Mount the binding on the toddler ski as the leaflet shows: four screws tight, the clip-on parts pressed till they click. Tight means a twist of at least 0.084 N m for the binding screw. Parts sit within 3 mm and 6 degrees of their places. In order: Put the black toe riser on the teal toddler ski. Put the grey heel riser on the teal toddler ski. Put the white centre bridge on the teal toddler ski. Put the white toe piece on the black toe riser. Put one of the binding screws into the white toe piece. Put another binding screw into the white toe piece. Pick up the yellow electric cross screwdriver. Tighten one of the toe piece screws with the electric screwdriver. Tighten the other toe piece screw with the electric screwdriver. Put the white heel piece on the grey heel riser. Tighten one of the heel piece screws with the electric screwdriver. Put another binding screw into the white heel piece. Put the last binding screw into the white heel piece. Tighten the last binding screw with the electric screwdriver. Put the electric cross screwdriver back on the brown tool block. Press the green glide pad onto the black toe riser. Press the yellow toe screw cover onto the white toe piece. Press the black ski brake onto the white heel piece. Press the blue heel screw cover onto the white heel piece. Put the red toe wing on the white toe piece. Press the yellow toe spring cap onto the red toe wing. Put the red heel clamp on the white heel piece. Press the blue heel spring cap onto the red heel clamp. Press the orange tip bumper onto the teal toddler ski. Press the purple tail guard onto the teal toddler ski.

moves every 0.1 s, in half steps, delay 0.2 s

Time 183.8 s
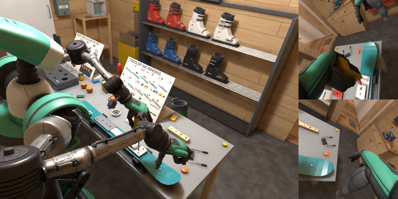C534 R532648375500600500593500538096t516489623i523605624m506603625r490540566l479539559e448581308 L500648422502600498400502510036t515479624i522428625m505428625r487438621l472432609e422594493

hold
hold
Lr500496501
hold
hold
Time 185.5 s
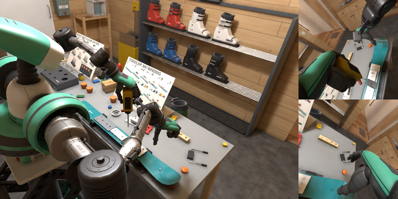C534 R529657416500600500584500554089t515496625i524599625m506601625r490540566l479539559e485595319 L484627443502600499400502494036t516479624i521428625m504428625r488438621l472432609e405583506

R473530603502486499500t500503500i500496500m500495500 L432496591501478502500
R464530601502486499500t500502500i500499500m500498500e547594589 L432496591501480502500
R459532600500486500500t500507501i500497501m500496500r500500497l500500498e536582593 L431496593499480503500r500501500
R455530597500488500500t500503500i500496500m500496500r500500501l501500500e526572597 L431496593499480503500
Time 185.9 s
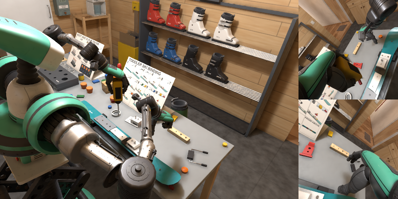C534 R524664438499600500578500562078t515500625i523593626m506594625r490540566l479539560e501617334 L470627462502600500402502479036t516479624i521428625m504428625r488437621l472432609e387584517

R450530593500488500500t500502500i500497500m500495500r500500501l500500501 L431496593501480502500
R446532591500488500500t500500499m500495500l500500501 L432498591501480502500
R446530591500486500500t500502500i500497500m501496500 L432498591501478502500t503464488r500499500
R446530591500486500500t500503500m501495500 L433498592499478503500e405524496
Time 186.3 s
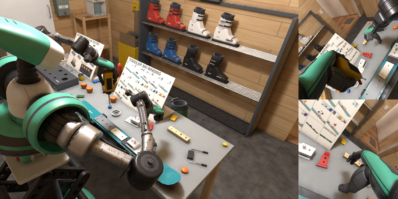C534 R515671458499600499572501569070t515504625i523590626m506589625r490540566l479539560e507633354 L456626481502600500406502465036t516479624i521428625m504428625r488438621l472432609e366588523

R445530592500488500500t500504500 L433496592499480503500e404524490
R444530590501488502500i500497500m500496500 L432494591501480502500r500501500e411524483
R448528585501488502500t500503500 L432496591501480502500
R453528575500490500500t500503500i500497500 L432498591501480502500
